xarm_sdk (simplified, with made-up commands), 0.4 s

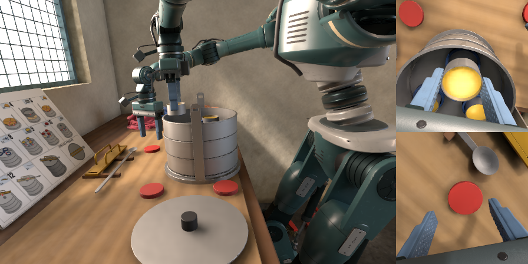R 562 -129 76, 0 0 -100, 86 -51 0, 72. L 439 22 206, 0 0 -100, -1 -100 0, 51. Base. Camera 340 657 306, 6 -96 -28, -100 -5 -6
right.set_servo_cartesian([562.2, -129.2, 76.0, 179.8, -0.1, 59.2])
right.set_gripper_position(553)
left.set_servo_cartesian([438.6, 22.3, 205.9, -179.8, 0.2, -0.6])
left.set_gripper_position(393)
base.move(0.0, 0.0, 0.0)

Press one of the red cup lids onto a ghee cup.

right.set_servo_cartesian([565.7, -133.9, 69.5, 179.9, -0.1, 59.4])
left.set_servo_cartesian([437.6, 20.5, 191.5, -179.9, 0.0, -0.8])
left.set_gripper_position(312)
